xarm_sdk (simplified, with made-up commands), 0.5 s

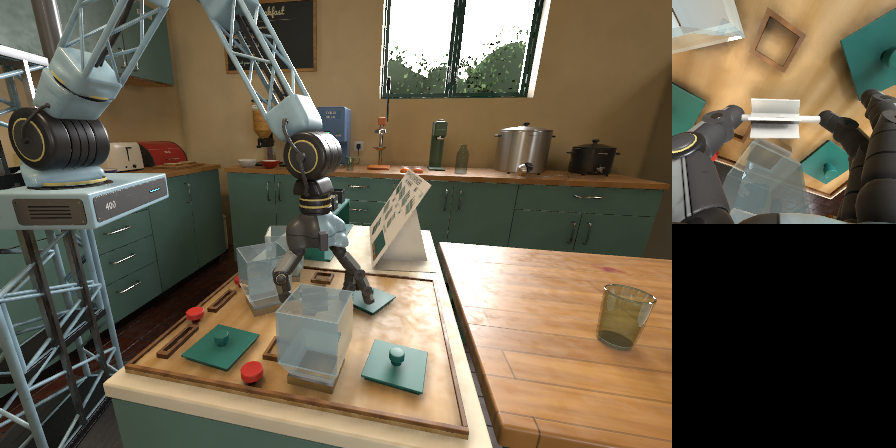R 657 -232 82, 3 0 -100, 98 20 3, 88, tips 0 -59 176, 30 95 176, 0 52 178, -30 96 176. Base. Camera 651 -780 394, 7 96 -28, 100 -7 1
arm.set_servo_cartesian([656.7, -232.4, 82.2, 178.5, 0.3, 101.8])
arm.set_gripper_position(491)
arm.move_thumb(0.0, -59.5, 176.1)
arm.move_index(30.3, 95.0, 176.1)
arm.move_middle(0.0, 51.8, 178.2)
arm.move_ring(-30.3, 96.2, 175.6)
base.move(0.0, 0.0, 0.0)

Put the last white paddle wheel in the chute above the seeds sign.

arm.set_servo_cartesian([660.7, -190.6, 177.0, 178.3, 0.4, 110.8])
arm.set_gripper_position(408)
arm.move_thumb(0.0, -50.2, 176.2)
arm.move_index(30.3, 94.5, 176.5)
arm.move_middle(0.0, 38.8, 177.3)
arm.move_ring(-30.3, 94.4, 176.3)
